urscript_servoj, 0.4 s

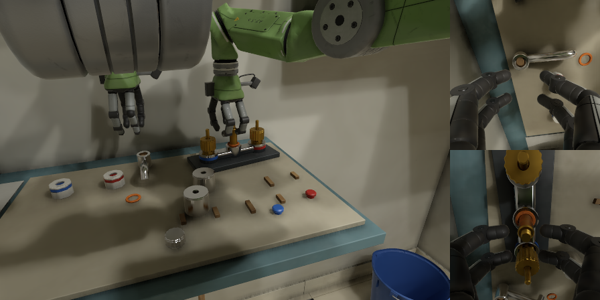R joints -23 32 37 28 140 119 -27, 606 27 91, 0 0 -100, -99 -17 0, 35, tips 19 -26 131, 18 25 131, -18 24 130, -18 -25 131. L joints 7 27 63 3 38 -115 22, 631 263 130, 0 0 -100, -99 16 0, 37, tips 19 27 146, 18 -26 146, -18 -27 147, -18 26 146. Torso joints 786. Base. Camera -35 187 336, 89 -21 -41, -24 -97 -3
servoj([-0.4047, 0.5669, 0.6394, 0.4816, 2.4395, 2.0750, -0.4703]) # right
rq_move(184) # right
set_thumb([0.019, -0.026, 0.131]) # right
set_index([0.018, 0.025, 0.131]) # right
set_middle([-0.018, 0.024, 0.130]) # right
set_ring([-0.018, -0.025, 0.131]) # right
servoj([0.1180, 0.4746, 1.1034, 0.0560, 0.6638, -2.0012, 0.3873]) # left
rq_move(180) # left
set_thumb([0.019, 0.027, 0.146]) # left
set_index([0.018, -0.026, 0.146]) # left
set_middle([-0.018, -0.027, 0.147]) # left
set_ring([-0.018, 0.026, 0.146]) # left
set_torso([0.786])
set_base([0.000, 0.000, 0.0000])

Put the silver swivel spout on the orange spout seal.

servoj([-0.3935, 0.4177, 0.8696, 0.5330, 2.3076, 2.2953, -0.4600]) # right
servoj([0.1019, 0.5070, 1.0621, 0.0112, 0.6263, -1.9269, 1.2913]) # left
set_index([0.018, -0.027, 0.146]) # left
set_ring([-0.018, 0.027, 0.146]) # left
set_base([0.000, 0.000, -0.0002])
